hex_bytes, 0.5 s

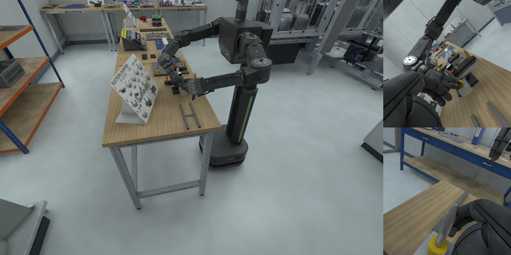R -51 608 1082, 37 91 16, 40 0 -92, 39, tips 13 14 105, 20 66 105, 5 66 105, -8 34 56, -18 33 50. L 11 525 848, -8 94 33, 23 34 -91, 52, tips 13 -7 105, 20 -71 106, 6 -72 105, -9 -34 55, -18 -33 50. Base. Camera 1595, 1 67 74, 100 -2 0

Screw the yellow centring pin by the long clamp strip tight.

80D7FE8588008008008368008008008008008008008008008008008008008008008008008008008008005A8800800800800800800800800800800800800800800800800800800
